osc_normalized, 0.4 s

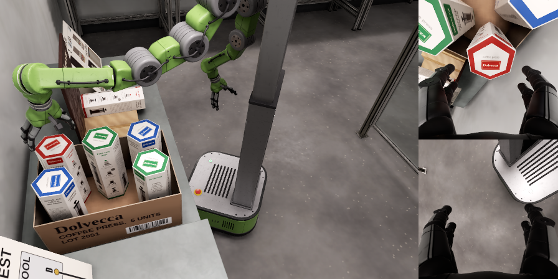R 125 -291 631, -39 -10 -92, 52 79 -31, 126, tips 18 -74 147, 18 74 147, -18 74 147, -18 -74 147. L 507 610 1068, 23 -11 -97, 44 90 0, 121, tips 18 69 147, 18 -68 147, -18 -68 146, -18 68 147. Base. Camera -170 1178 1821, 17 -68 -72, -96 -29 5

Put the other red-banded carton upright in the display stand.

[0.000, 0.000, 0.000, 0.000, 0.000, 0.000, -1.00, 0.000, 0.000, 0.000, 0.000, 0.000, 0.000, 0.000, 0.000, 0.000, 0.000, 0.000, 0.000, -0.002, 0.045, 0.009, -0.021, -0.005, 0.014, -0.92, 0.000, 0.000, 0.000, 0.000, 0.000, 0.000, 0.000, 0.000, 0.000, 0.000, 0.000, 0.000, 0.000, 0.000, 0.000]
